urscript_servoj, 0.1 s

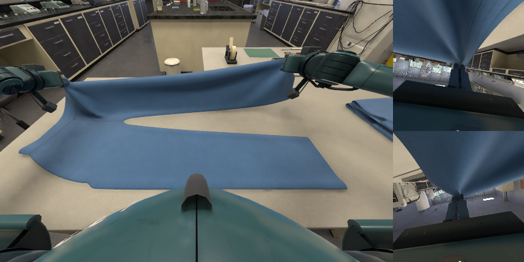R joints 103 67 -102 111 -156 50 -101, 617 -337 185, 96 -10 -27, 10 99 1, 3. L joints 110 82 -111 99 50 -38 51, 581 508 126, 86 19 -48, -22 98 -1, 3. Torso joints 245. Base. Head 0 48. Camera 108 0 371, 67 0 -74, 0 -100 0
servoj([1.8038, 1.1743, -1.7792, 1.9357, -2.7152, 0.8741, -1.7663]) # right
rq_move(247) # right
servoj([1.9141, 1.4349, -1.9345, 1.7277, 0.8658, -0.6671, 0.8890]) # left
rq_move(249) # left
set_torso([0.245])
set_base([0.000, 0.000, 0.0000])
set_head([0.0009, 0.8377])

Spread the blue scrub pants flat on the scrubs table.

servoj([1.8024, 1.1834, -1.7758, 1.9449, -2.7257, 0.8735, -1.7614]) # right
rq_move(251) # right
servoj([1.9112, 1.4414, -1.9323, 1.7351, 0.8451, -0.6637, 0.8979]) # left
rq_move(252) # left
